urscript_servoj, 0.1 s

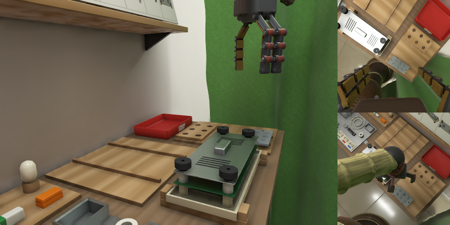R joints 38 2 30 106 0 41 -38, 404 -292 1016, 0 0 -100, 0 -100 0, 132. Torso joints 255. Camera 705 248 1056, -16 -96 -22, -98 18 -3
servoj([0.6660, 0.0433, 0.5241, 1.8469, 0.0031, 0.7233, -0.6676])
rq_move(0)
set_torso([0.255])

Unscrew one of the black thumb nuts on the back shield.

servoj([0.6661, 0.0449, 0.5232, 1.8447, 0.0033, 0.7261, -0.6679])
rq_move(77)
